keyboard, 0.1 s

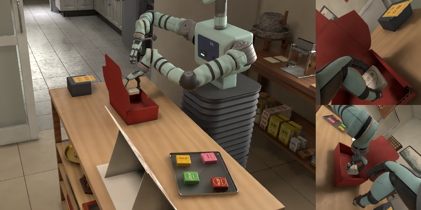R -88 680 1838, -5 98 -17, -31 -18 -93, 61, tips 13 3 105, 17 76 106, 3 77 105. L -97 789 1701, 0 100 0, 90 0 44, 52, tips 12 -7 104, 18 -71 106, 3 -71 105. Base. Camera 877, 2 46 89, 100 -5 0

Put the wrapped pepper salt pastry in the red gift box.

L> f17 x15
